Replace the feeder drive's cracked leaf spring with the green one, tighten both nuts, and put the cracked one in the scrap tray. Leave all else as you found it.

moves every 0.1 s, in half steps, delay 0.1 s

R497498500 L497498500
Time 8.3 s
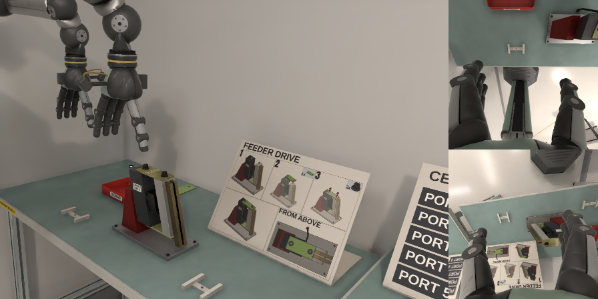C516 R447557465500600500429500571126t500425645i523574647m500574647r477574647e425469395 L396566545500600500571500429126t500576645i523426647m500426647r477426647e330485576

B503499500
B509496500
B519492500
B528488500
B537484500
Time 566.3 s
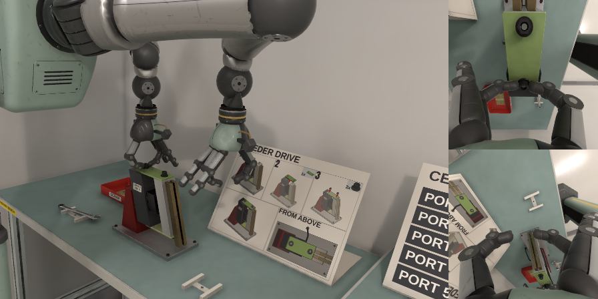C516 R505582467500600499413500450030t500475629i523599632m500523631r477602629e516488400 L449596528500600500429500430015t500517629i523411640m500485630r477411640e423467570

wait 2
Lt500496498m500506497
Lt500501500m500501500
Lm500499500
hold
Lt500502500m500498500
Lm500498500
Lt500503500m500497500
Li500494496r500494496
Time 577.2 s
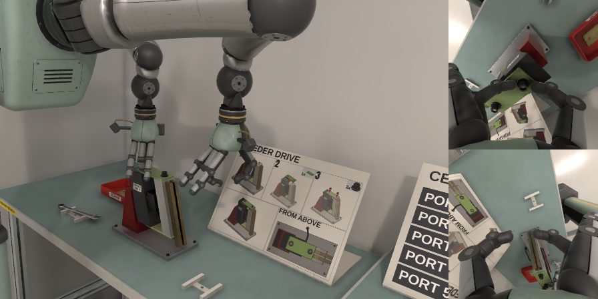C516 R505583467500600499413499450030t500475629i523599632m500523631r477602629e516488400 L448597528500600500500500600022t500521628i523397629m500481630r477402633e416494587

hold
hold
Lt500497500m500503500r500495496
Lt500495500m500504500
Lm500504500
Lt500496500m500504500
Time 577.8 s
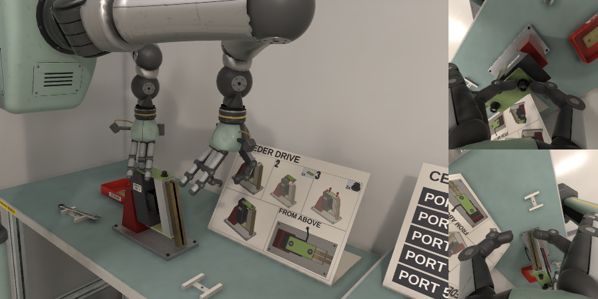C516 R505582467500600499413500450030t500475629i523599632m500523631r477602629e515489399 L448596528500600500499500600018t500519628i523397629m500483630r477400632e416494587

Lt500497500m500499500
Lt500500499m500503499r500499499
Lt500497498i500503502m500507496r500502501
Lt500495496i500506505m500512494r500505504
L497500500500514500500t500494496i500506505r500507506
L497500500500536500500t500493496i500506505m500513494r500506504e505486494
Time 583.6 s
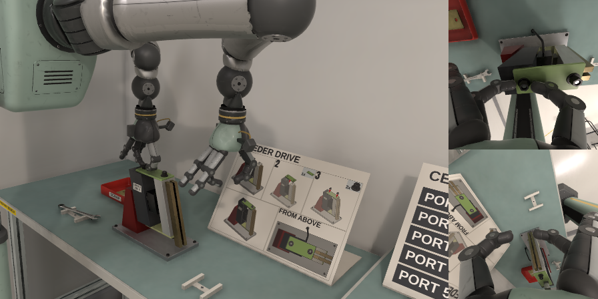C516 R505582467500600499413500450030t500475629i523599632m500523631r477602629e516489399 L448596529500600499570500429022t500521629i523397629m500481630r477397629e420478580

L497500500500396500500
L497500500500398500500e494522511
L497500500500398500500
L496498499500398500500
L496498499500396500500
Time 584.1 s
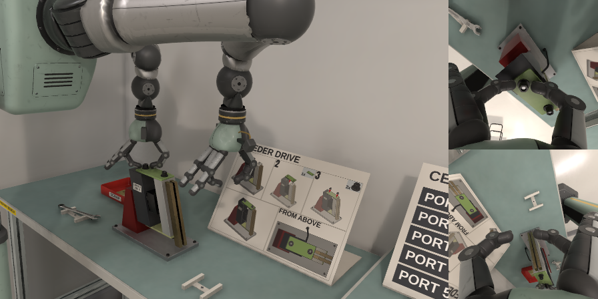C516 R505582467500600499413500450030t500475629i523599632m500523631r477602629e515490399 L448597529500600500598500517022t500521629i523397629m500481630r477397629e418485583

L498498499500398500500e497520508
L497498500500398500500
L497498500500398500500
L497498500500402500500
L498498499500420500500e498514503
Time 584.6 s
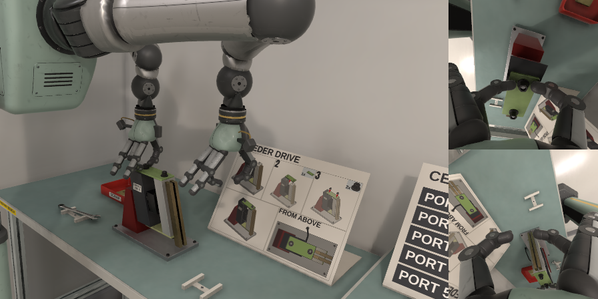C516 R505582467500600499413500450030t500475629i523599632m500523631r477602629e515489399 L448596529500600500542500591022t500521629i523397629m500481630r477397629e417492586

Re502494504 L497500500500446500500
L498498499500474500500
hold
hold
hold
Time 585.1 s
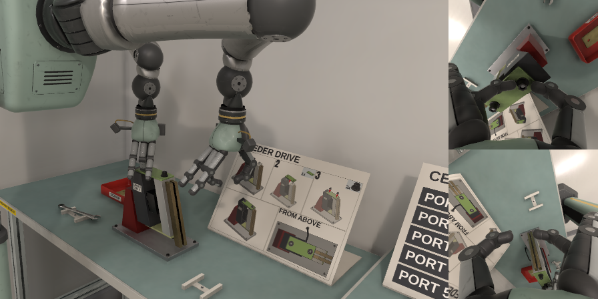C516 R505582467500600499413499450030t500475629i523599632m500523631r477602629e516489400 L448596528500600500499500600022t500521629i523397629m500481630r477397629e416493586

Lt500497500m500502500
Lt500495500m500505500
hold
Lt500496500m500505500
Lt500497500m500499500
Lt500501499m500502499
Lt500499498i500502501m500506497r500502502
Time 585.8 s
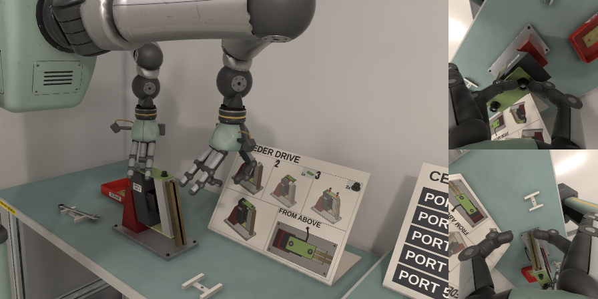C516 R505582467500600499413500450030t500475629i523599632m500523631r477602629e516489399 L448596528500600500500500600015t500516629i523397629m500484631r477397629e416493586

Li500503503r500504503
L496500502501510498500t500498499i500504504r500504504
L496500502501530498500i500506505m500507497r500504503
L496500502500556500500t500497499i500505504r500506505
L496500502500582500500t500496498m500508496r500506505
L496498502500598500500i500501500m500509496r500506505
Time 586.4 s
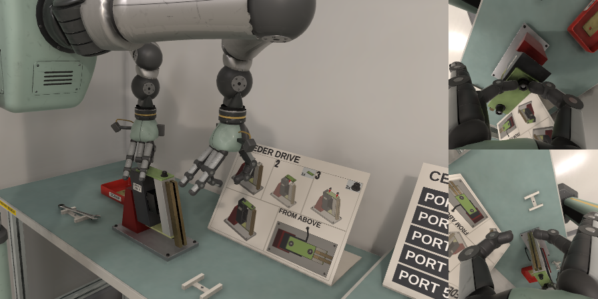C516 R505582467500600499413500450030t500475629i523599632m500523631r477602629e516489399 L448596528500600500522500598015t500517628i523406636m500484630r477403634e417492586

L496498502500604500500t500495498m500510496r500503502
L496500502500602500500t500494497i500499500m500511495e507476491
L496500502500604500500i500499499r500501500
L497500500501604498500t500493496i500499499m500512494
L497500500501602498500t500492496i500502501m500513494r500499499
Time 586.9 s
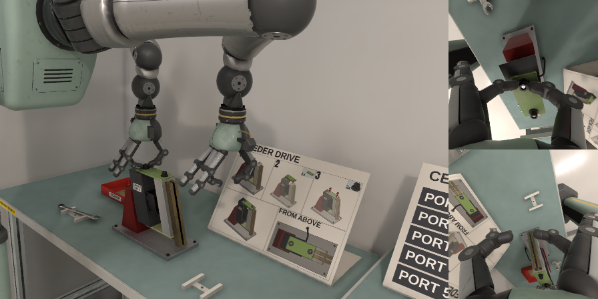C516 R505582467500600499413500450030t500475629i523599632m500523631r477602629e516488400 L448596529500600500592500539015t500517629i523409639m500485631r477411640e418486584

L497502500500602500500i500505503r500498499e505476486
L496502499500604500500i500506504
L496502499500604500500
L496502499500604500500i500504502r500499499
L496502499500604500500e509474482
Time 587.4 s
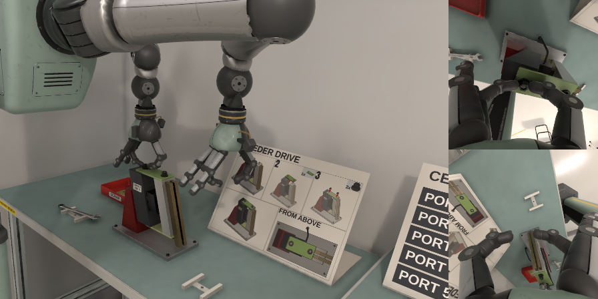C516 R506582467500600499413500450030t500475629i523599632m500523631r477602629e515489399 L448596529501600500584499446014t500517629i523414642m500485631r477412640e419480581

L496502499500602500500
L496502499500602500500i500502501
L494502501500604500500i500503501
L493502499500604500500e510476477
L494502501500602500500
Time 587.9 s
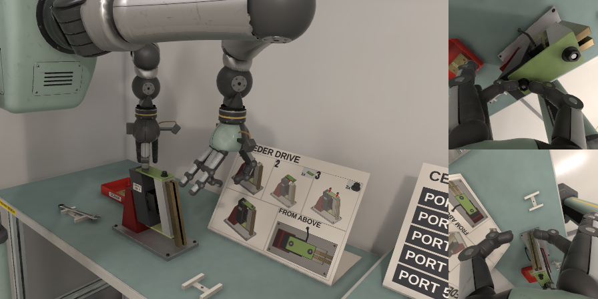C516 R505582467500600499413500450030t500475629i523599632m500523631r477602629e516489399 L449596529500600499502499400014t500517629i523418643m500485631r477416643e421473576

L494502501500596500500i500503501
L493502502500580500500
L493502502500554500500
L493502502500526500500
hold
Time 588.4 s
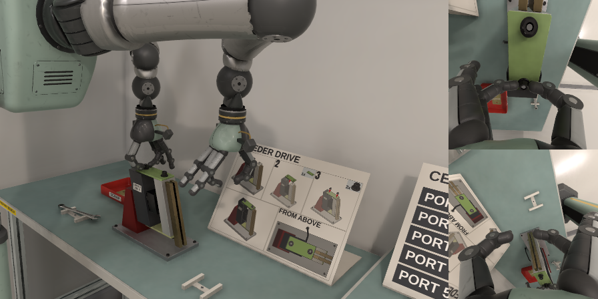C516 R505582467500600499413500450030t500475629i523599632m500523631r477602629e516489400 L449596528500600499432500427014t500517629i523422645m500485631r477416643e423468572

hold
hold
hold
L497498500500500500500
hold
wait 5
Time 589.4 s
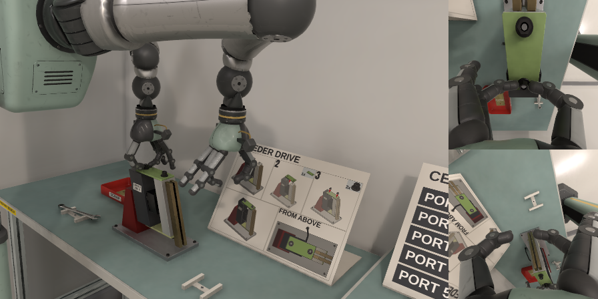C516 R505582467500600499413500450030t500475629i523599632m500523631r477602629e516489400 L449596528500600499429500429014t500517629i523422645m500486631r477416643e423468571

hold
Lt500493496m500510495
Lt500497498m500504498r500498499
Lt500501500m500499500r500499500
hold
Lt500502500
Lt500502500i500497499m500497500r500498499
Lt500503500i500488494m500496500r500490493
Li500486492
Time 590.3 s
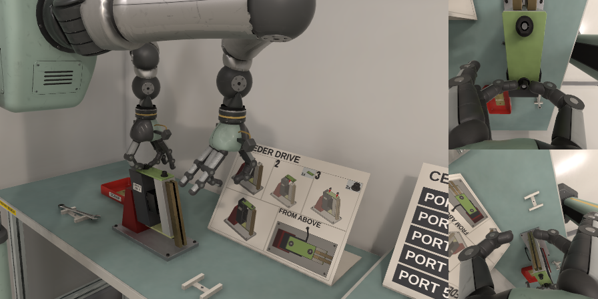C516 R505582467500600499413500450030t500475629i523599632m500523631r477602629e516489400 L449596528500600499429500429018t500519629i523421644m500484631r477414642e423468571

Li500486492r500488491
Li500487491r500489492
L497498500500498500500i500489492r500492494
L497500500500478500500i500493494r500496496
L494504501500454500500i500496496r500496496
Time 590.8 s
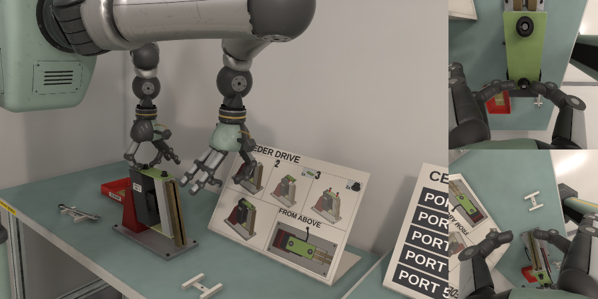C516 R505582467500600499413500450030t500475629i523599632m500523631r477602629e516489400 L449596528500600499431499427022t500521629i523401632m500481631r477401633e423468571

L493502502500428500500i500498498
L494500501500408500500r500497498
L497500500500398500500
L496500499500398500500r500496496e496522515
L496500499500398500500r500497497
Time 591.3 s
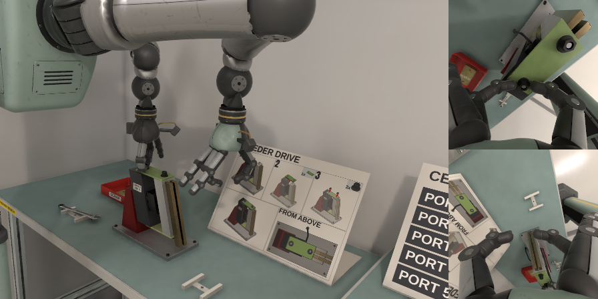C516 R505582467500600499413500450030t500475629i523599632m500523631r477602629e516489400 L448597529500600499503499400022t500521629i523398629m500481631r477400632e421473576

L497498498500398500500
L497498500500396500500
L497500500500398500500
L497500500500396500500
L497500500500398500500e498522509
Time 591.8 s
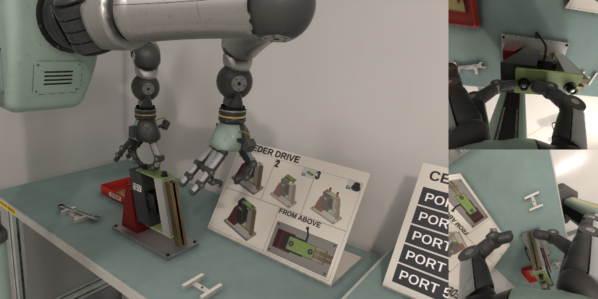C516 R505582467500600499413500450030t500475629i523599632m500523631r477602629e516489399 L448597528500600499584499445022t500521629i523398629m500481631r477398629e420480581

Re502500501 L498500499500398500500
L498498499500398500500
L496498499500396500500
L496500499500398500500
L497500500500398500500e498520503
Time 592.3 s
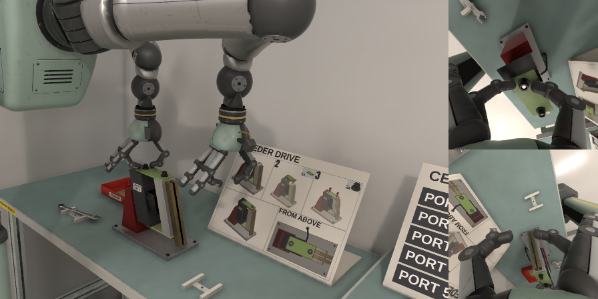C516 R505582467500600499413500450030t500475629i523599632m500523631r477602629e516489399 L448597528501600500592500538022t500521629i523398629m500481631r477398629e418487584

L497498500500396500500
L497498500500396500500
L497500500500400500500
L497500500500414500500
L497500500500434500500
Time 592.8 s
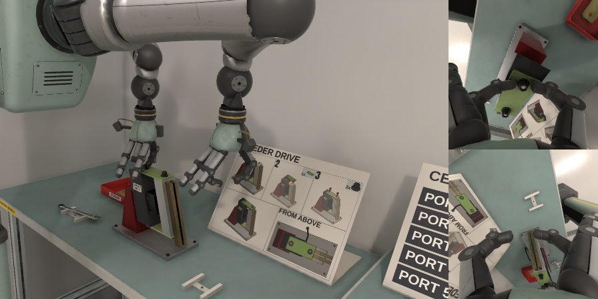C516 R505582467500600499413500450030t500475629i523599632m500523631r477602629e515489399 L448597528500600500523500597022t500521629i523398629m500481631r477398629e416493587

L498498499500462500500
hold
hold
L497500500t500498500m500502500
Lt500495500m500505500e502494497
hold
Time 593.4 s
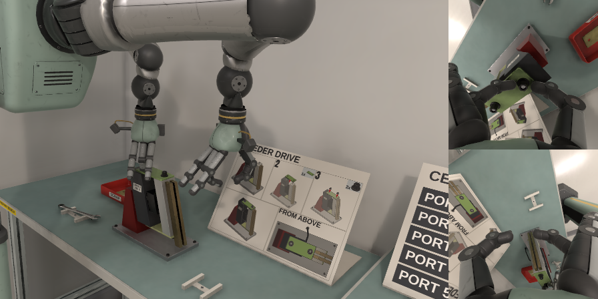C516 R505582467500600499413500450030t500475629i523599632m500523631r477602629e516489399 L448597528500600500500500600022t500521629i523398629m500481631r477398629e416496587

Lt500496500m500505500
Lt500496500m500500499
Lt500500499m500503499
L497500500500502500500t500498498i500503503m500506497r500503502
L497500500500514500500t500499498i500506505r500505504
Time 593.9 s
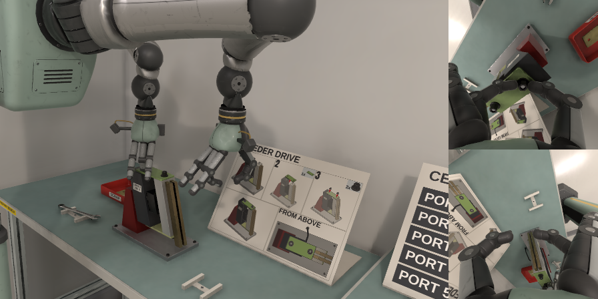C516 R505582467500600499413500450030t500475629i523599632m500523631r477602629e516489400 L448596528500600500500500600015t500517629i523398629m500484631r477398629e416495587

L497500500500530500500r500505504
L496500502500548500500t500498499m500506498
L496500502500562500500t500497498i500505503m500507497r500504503
L498500503501568498500i500506504r500505504
L499500502501570498500t500496498i500507504m500508497r500505504
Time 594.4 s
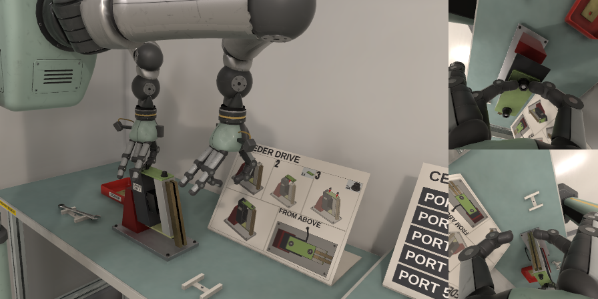C516 R505582467500600499413500450030t500475629i523599632m500523631r477602629e516489400 L448597528500600500539500592015t500517629i523406635m500485630r477404634e417493586

L499500502500568500500t500495498i500505503m500509496r500506504e506480492
L498500503500568500500i500505503m500510496r500507504
L496500502500568500500t500494497m500511495r500507504
L496500502500568500500i500504503r500506504
L496500502500568500500t500493496i500505503m500512494r500505503
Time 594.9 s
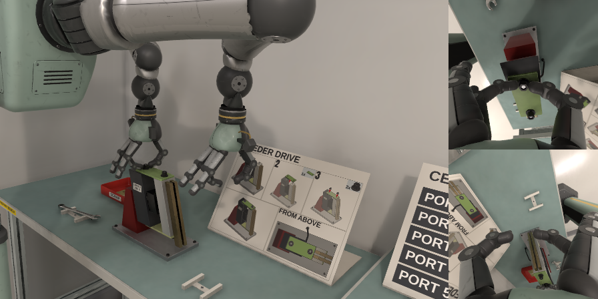C516 R505582467500600499413500450030t500475629i523599632m500523631r477602629e516489400 L448597528500600500587500550015t500517629i523413640m500485630r477413640e418488585

L497498500500570500500i500506503r500506503
L497498498500568500500i500507503r500506503e506480489
Re500498503 L497500498500570500500
L496498499500568500500
L497498500498570499500
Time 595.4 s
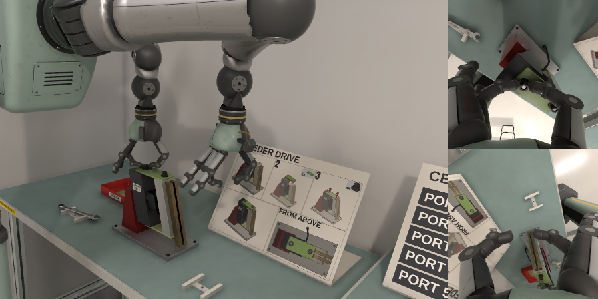C516 R506582467500600499413499450030t500475629i523599632m500523631r477602629e516489399 L448596529500600500599500487015t500518629i523421644m500485630r477421644e419484582

L497500500498568499500
L497500500500568500500i500501501r500501501
L497500500501568498500
L497500500500568500500
L497500500500558500500
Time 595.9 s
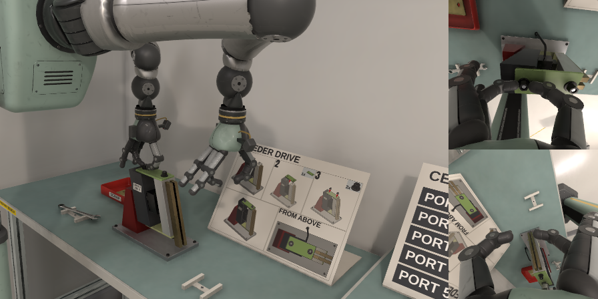C516 R505582467500600499413500450030t500475629i523599632m500523631r477602629e516489400 L448597528500600500572499430015t500518629i523422645m500485630r477421645e420480581

L497500500500544500500e506486489
L496500499500524500500
L497500500
hold
hold
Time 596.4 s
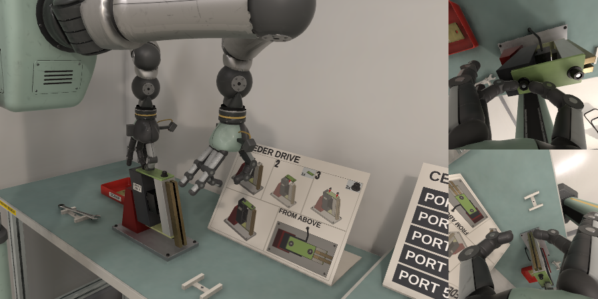C516 R505582467500600499413500450030t500475629i523599632m500523631r477602629e516488400 L448597528500600500551500414015t500518629i523422645m500485630r477422646e421477579

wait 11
Lt500496497m500507497
Lt500499500m500501500
Lt500501500m500499500
hold
Lt500502500m500498500
Lt500502500m500498500
Lt500506500m500495500
Lt500508500i500488494m500493500r500488493
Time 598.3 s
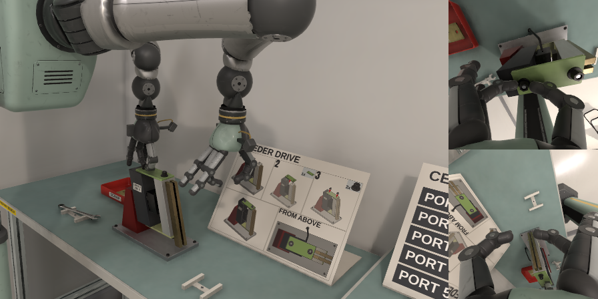C516 R506582467500600499413500450030t500475629i523599632m500523631r477602629e516488400 L448597529500600500551500414017t500519629i523422645m500484630r477422646e421477579

Lt500508500i500486492r500486492
Lt500504500i500486492r500486492
Lt500501500i500487491r500487491
Lt500499500i500489492r500489492
Li500491493r500492493
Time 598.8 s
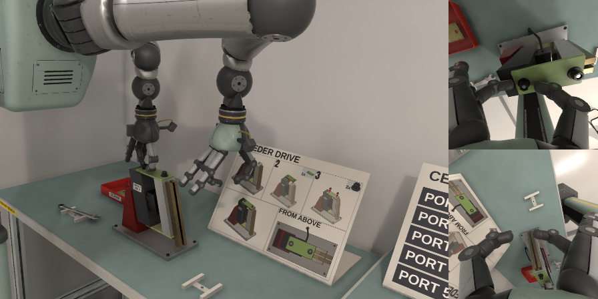C516 R505582467500600499413500450030t500475629i523599632m500523631r477602629e516489400 L448597529500600500551500414031t500526629i523406636m500477630r477406637e421477579

Lr500495495
L497496500r500497497
L497492498
L497488498
L497484500
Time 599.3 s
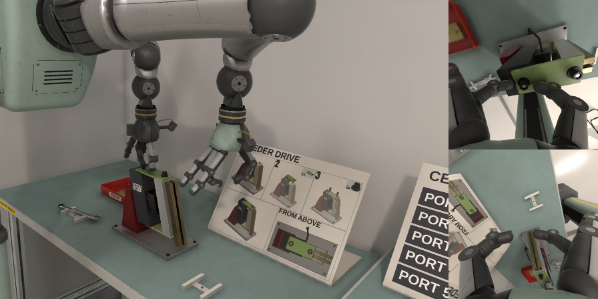C516 R505582467500600499413500450030t500475629i523599632m500523631r477602629e516489400 L448596528500600500551500414031t500525629i523397629m500477631r477398629e421477579

L499476502
L497468500
L497464500
L497466500
L496476499
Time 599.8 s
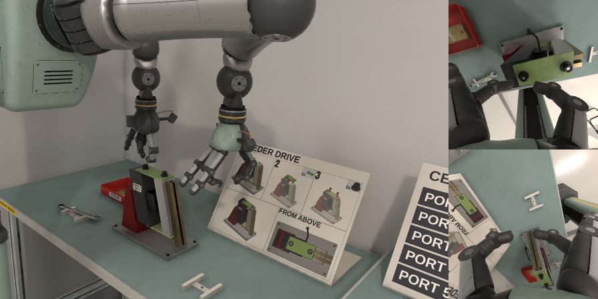C516 R505582467500600499413500450030t500475629i523599632m500523631r477602629e516489400 L448589529500600500551500414031t500525629i523397629m500477631r477398629e419472579

L497488500
L497496500500502500500
hold
hold
Lt500501502i500501501m500499502r500501501
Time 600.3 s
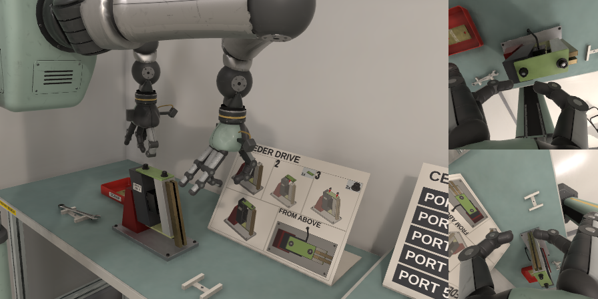C516 R506582467500600499413500450030t500475629i523599632m500523631r477602629e516489400 L448586529500600500550500413031t500525629i523397629m500477631r477398629e417470579

Lt500508509i500507506m500489510r500507506
Lt500526517i500516511m500471516r500517512
Lt500541516i500524515m500457514r500524515
Lt500539509m500461506r500522512
Lt500526502i500515507m500476500
Lt500516498m500489499
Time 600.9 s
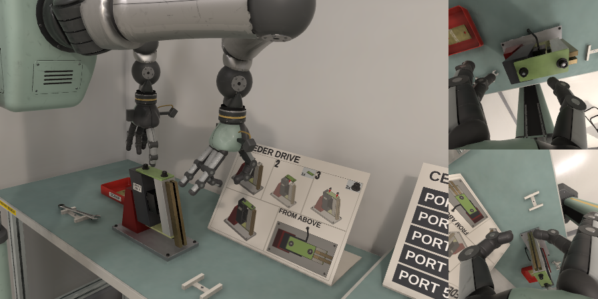C516 R505582467500600499413500450030t500475629i523599632m500523631r477602629e516489400 L448586529500600500550500413105t500560647i523418643m500437648r477419643e417470579

Lr500503502
hold
L497498500500496500500t500498499i500504500m500504500r500505501
L496498502500490500500t500493499i500507500m500508500r500508500
L492498504500480500500t500490500i500509500m500511500r500511500
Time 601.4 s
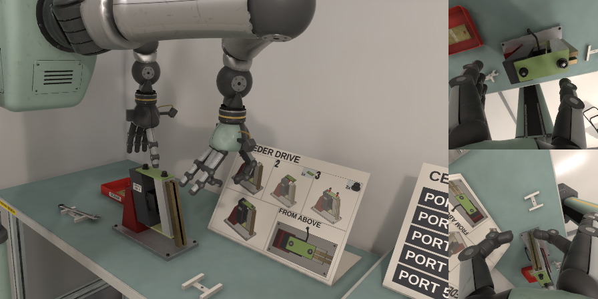C516 R505582467500600499413500450030t500475629i523599632m500523631r477602629e516489400 L448586529500600500551500414126t500575645i523427647m500427647r477426647e417470579

L487496507500468500500t500490499i500510500m500511499r500510499
L483494509498454499500t500491500i500511500m500511500r500510500
L479492511500438497500t500492500i500511500m500510500r500511500e482504519
L473494515501428498500t500494500i500511500m500511500r500511500
L472494516500426500500t500494500i500511500m500511500r500511500
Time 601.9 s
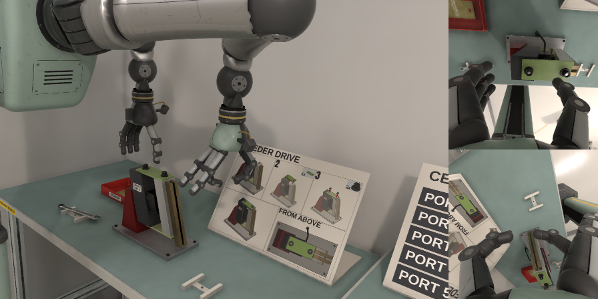C516 R505582467500600499413500450030t500475629i523599632m500523631r477602629e516489400 L445585531501600499578499438100t500561645i523442647m500443647r477443647e414471583

L472496514499426502500t500493500i500512500m500511500r500511500
L470496512500424500500t500492500i500512500m500511500r500511500e480506520
L470498512500426500500t500491500i500512500m500512500r500512500
L469498514500426500500t500491500i500512500m500512500r500512500
L468498515500424500500t500490499i500512500m500512500r500512500
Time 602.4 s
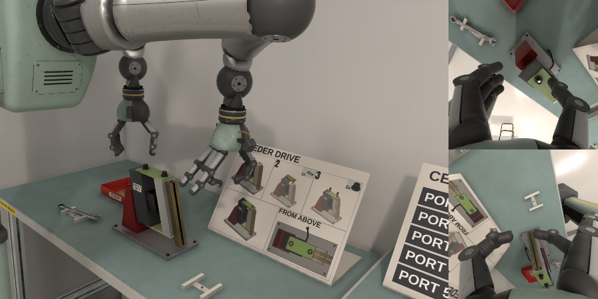C516 R505582467500600499413500450030t500475629i523599632m500523631r477602629e516489399 L438584534501600500600499503075t500552646i523459647m500459647r477459647e408473590

L465498519500424500500t500490499i500512500m500512500r500512500
L462502519500424500500t500490500i500512500m500512500r500512500e474506520
L461504518500426500500t500490500i500505500m500506500r500506500
L461506518500426500500t500489500i500505500m500506500r500506500
L459510517499426502500t500488500i500504500
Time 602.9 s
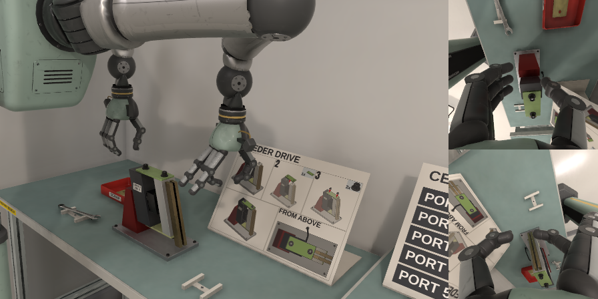C516 R505582467500600499413500450030t500475629i523599632m500523631r477602629e516488399 L429585539501600500573499568046t500539645i523475647m500476647r477475647e401475596

L459510517499426502500t500488500e470512519
L458512518500426500500t500498500i500502500
L458512518500424500500t500495499i500504499m500503499r500504499
L459514514500424500500t500498500i500501500m500500499r500501500
L459516514500424500500t500495500i500499500
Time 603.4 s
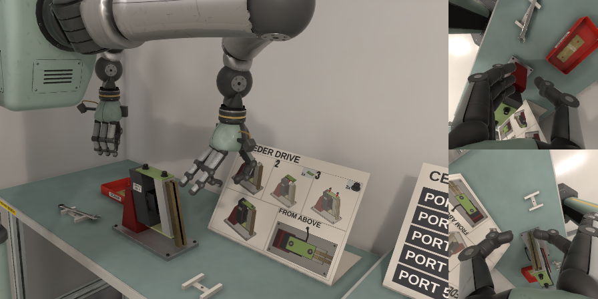C516 R505582467500600499413500450030t500475629i523599632m500523631r477602629e516488399 L419588544500600500512500599031t500528645i523479647m500479647r477479647e391480602

L462518513500424500500t500498500i500499500m500499500e471516515
L467516513500434500500t500494498i500502499m500503500r500502499
L474512508500454500500t500498500i500499500m500500501r500499500
L480510502500468500500t500497499i500501500m500500501r500501499
L486510502500474500500t500500501i500499501m500498501r500498501
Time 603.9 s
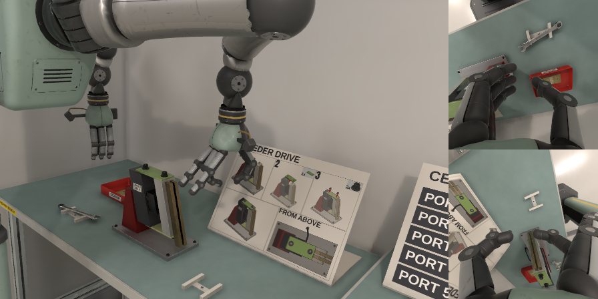C516 R505582467500600499413500450030t500475629i523599632m500523631r477602629e516488399 L410592547500600500452500588024t500523644i523480646m500481646r477481646e384485606

L486510502500474500500m500499500e484528508
L487510500500474500500e459582517
L478518506500460500500e441610517
Re500500503 L464530510500440500500
L461538511500428500500e465524506
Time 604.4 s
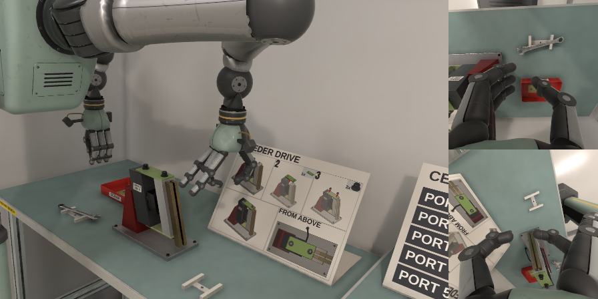C516 R506583467500600499413500450030t500475629i523599632m500523631r477602629e515490399 L406596548500600500429500570026t500523645i523479647m500479647r477479647e375500609

Re505490506 L465544509500426500500
L469548507500426500500
L471546508501426498500
L471552505500426500500
L478548503500426500500
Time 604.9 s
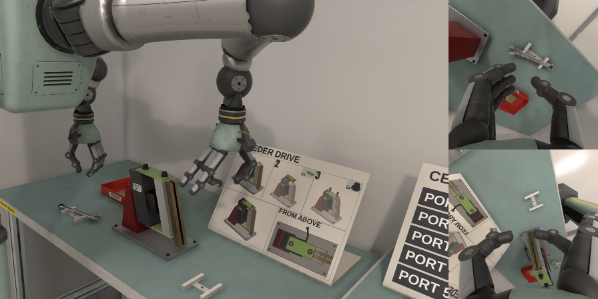C516 R505582467500600499413499450030t500475629i523599632m500523631r477602629e515489399 L397608550500600500400500508026t500523645i523479647m500479647r477479647e365509610

L482552501500424500500
L483554502500424500500
L483556502500426500500
L485556503501426498500
L488548503501440498500
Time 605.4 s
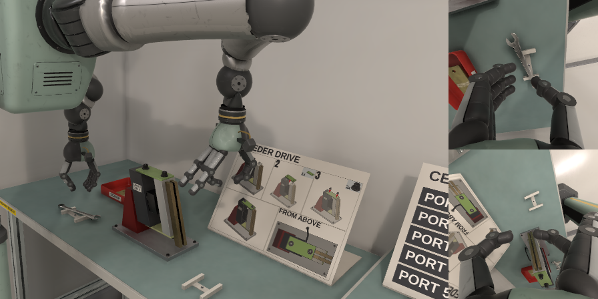C516 R505582467500600499413500450030t500475629i523599632m500523631r477602629e515489399 L393623551499600500419499441026t500523645i523479647m500479647r477479647e356520608

L494534501500458497500e471528488
L500524497500470497500e452546478
L500520497500476500500e433566466
L496518499500480500500e435562463
L493510502500486500500e454540472
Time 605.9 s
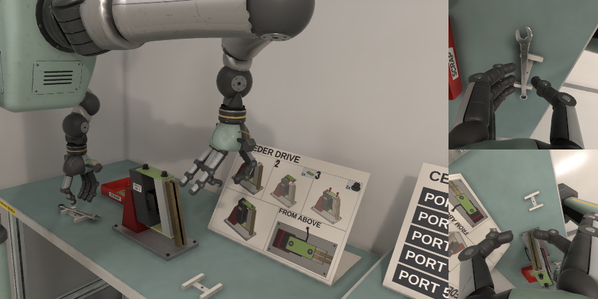C516 R505582467500600499413499450030t500475629i523599632m500523631r477602629e516488399 L392632551500600500449499414026t500523645i523479647m500479647r477479647e345532602

L496504502
hold
hold
hold
hold
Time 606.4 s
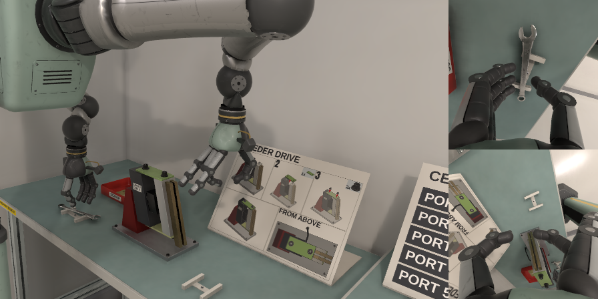C516 R505582467500600499413500450030t500475629i523599632m500523631r477602629e516488400 L391634552499600499454499411026t500523645i523479647m500479647r477479647e339538599

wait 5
L500500500
hold
hold
L498502499501500498500
L498508499
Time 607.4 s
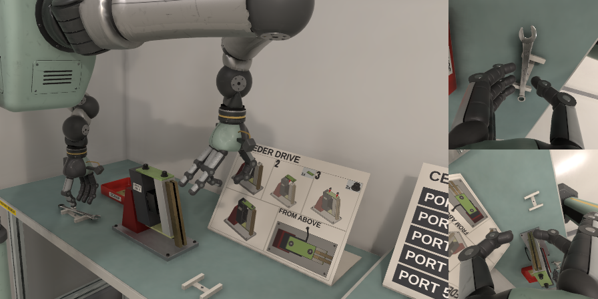C516 R505582467500600499413500450030t500475629i523599632m500523631r477602629e516488400 L391634552500600499454499411026t500523645i523479647m500479647r477479647e339538599

L498516499504500498500
L500522500
L500522500504500498500
L498520499505502496500
L496514499
